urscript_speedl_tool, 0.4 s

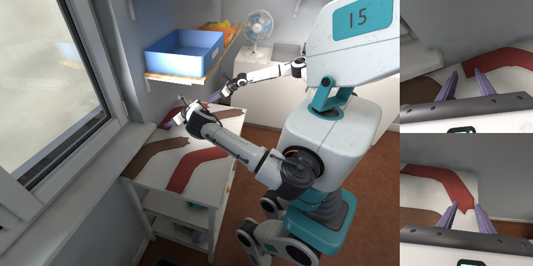R 52 701 1128, -70 66 27, 36 0 93, 51. L -192 703 888, -63 66 40, 54 1 84, 50. Base. Camera 1545, -2 66 75, 100 2 0

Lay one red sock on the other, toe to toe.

speedl(in_tool([0.017, -0.001, 0.103, 0.01, 0.05, 0.00]), a=5) # right
rq_move(154) # right
speedl(in_tool([0.038, 0.038, 0.131, -0.01, 0.04, 0.00]), a=5) # left
rq_move(156) # left
set_base([0.000, 0.000, 0.000])
